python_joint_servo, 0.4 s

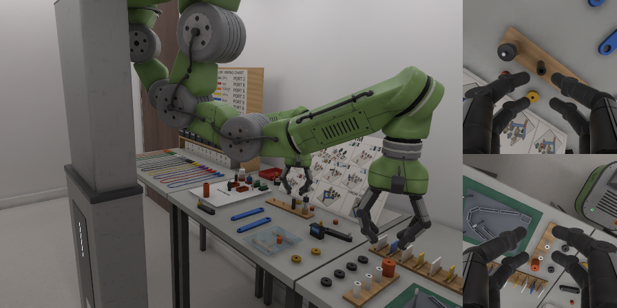R joints 66 -25 84 57 113 156 -70, 237 -550 196, 0 0 -100, -45 89 0, 30, tips 18 -23 146, 18 23 147, -18 23 147, -18 -23 147. L joints -33 26 18 57 135 126 118, 518 -87 75, -1 1 -100, -63 77 1, 25, tips 18 21 147, 18 -20 146, -18 -20 146, -18 21 146. Torso joints 748. Base. Camera -312 -790 480, 59 77 -25, 80 -60 2
right.servo_j([1.157, -0.436, 1.467, 0.997, 1.975, 2.724, -1.223])
right.gripper.move(0.030)
right.move_thumb(0.018, -0.023, 0.146)
right.move_index(0.018, 0.023, 0.147)
right.move_middle(-0.018, 0.023, 0.147)
right.move_ring(-0.018, -0.023, 0.147)
left.servo_j([-0.575, 0.451, 0.317, 0.988, 2.361, 2.206, 2.053])
left.gripper.move(0.025)
left.move_thumb(0.018, 0.021, 0.147)
left.move_index(0.018, -0.020, 0.146)
left.move_middle(-0.018, -0.020, 0.146)
left.move_ring(-0.018, 0.021, 0.146)
torso.move(0.748)
base.move(0.000, 0.000, 0.000)

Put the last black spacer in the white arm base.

right.servo_j([1.157, -0.434, 1.465, 0.994, 1.975, 2.724, -1.223])
left.servo_j([-0.574, 0.443, 0.312, 1.001, 2.376, 2.184, 2.064])
left.gripper.move(0.024)
